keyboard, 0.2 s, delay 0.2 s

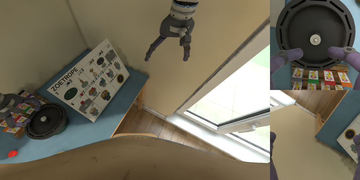R 120 286 307, 0 100 0, -100 0 0, 126, tips 0 -74 146, 0 74 147. L -463 483 145, 12 99 -4, -31 0 -95, 36, tips 0 27 130, 0 -26 131. Base. Camera 1389, 0 86 50, 100 0 0

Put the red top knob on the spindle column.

R> w1 L> w1 x1 B -10 2 2.9
